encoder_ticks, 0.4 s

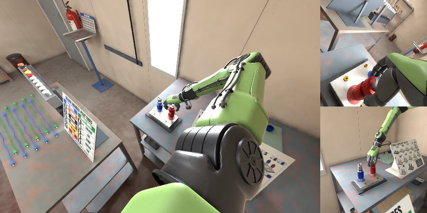R joints -52 89 87 9 71, 360 -526 977, 5 -10 -99, 95 32 1, 52, tips 15 13 124, 23 80 125, 6 80 125, -10 40 66. Torso joints 877. Base. Head -52 50. Camera 97 -61 1628, 40 -51 -77, -79 -61 0
1451,3065,3041,2150,2853,52,15,13,124,23,80,125,6,80,125,-10,40,66,877,0,0,2048,1455,2617

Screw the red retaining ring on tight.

1451,3066,3040,2151,2853,38,15,19,124,23,71,125,6,71,125,-10,40,65,877,0,0,2048,1456,2617
